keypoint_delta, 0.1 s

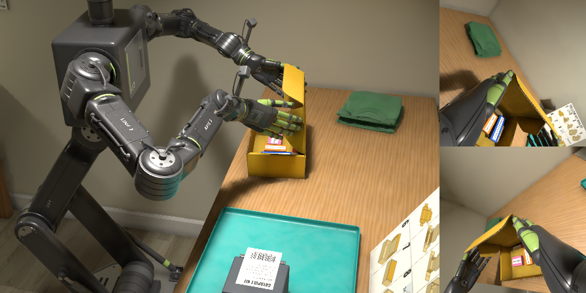R 119 681 1390, 20 23 95, 86 41 -28, 30, tips 55 104 74, 27 144 96, 4 153 102, -17 144 98, -40 123 85. L 167 675 1523, 28 15 -95, -84 -45 -32, 30, tips 55 -104 75, 27 -143 97, 5 -154 101, -17 -145 97, -40 -122 87. Base. Camera 1732, -1 50 86, 100 2 0

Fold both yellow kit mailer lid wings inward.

R502500504505503497480491508t500500500i503495506m501496505r500500500l501500499 L501500496498498500491495495t500500500i499502502m500505505r500503503l499497496 B500500500
